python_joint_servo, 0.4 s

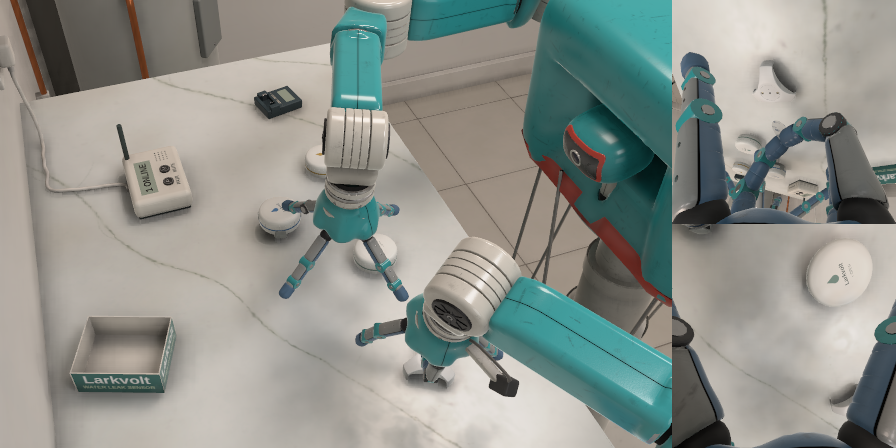R joints 95 19 -73 69 89 -95 -48, 500 -9 75, 4 -9 -99, -44 89 -10, 126, tips 0 -105 99, 104 0 101, 0 104 100, -104 0 100. L joints 74 59 -58 101 -75 80 122, 462 174 94, -4 -38 -92, 40 84 -37, 0, tips 0 4 110, 83 0 119, 0 -4 110, -75 0 122. Torso joints 433. Camera 741 640 811, -24 -67 -70, -94 34 0
right.servo_j([1.652, 0.325, -1.266, 1.200, 1.546, -1.665, -0.833])
right.gripper.move(0.126)
right.move_thumb(0.000, -0.105, 0.099)
right.move_index(0.104, 0.000, 0.101)
right.move_middle(0.000, 0.104, 0.100)
right.move_ring(-0.104, 0.000, 0.100)
left.servo_j([1.291, 1.038, -1.011, 1.765, -1.308, 1.402, 2.129])
left.gripper.move(0.000)
left.move_thumb(0.000, 0.004, 0.110)
left.move_index(0.083, 0.000, 0.119)
left.move_middle(0.000, -0.004, 0.110)
left.move_ring(-0.075, 0.000, 0.122)
torso.move(0.433)

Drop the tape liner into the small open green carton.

right.servo_j([1.645, 0.586, -1.220, 1.404, 1.634, -1.713, -0.898])
right.move_thumb(0.000, -0.105, 0.100)
right.move_index(0.105, 0.000, 0.100)
right.move_middle(0.000, 0.105, 0.099)
right.move_ring(-0.105, 0.000, 0.100)
left.servo_j([1.410, 0.999, -1.026, 1.732, -1.477, 1.408, 2.003])
left.move_thumb(0.000, -0.003, 0.104)
left.move_index(0.085, 0.000, 0.118)
left.move_middle(0.000, 0.010, 0.096)
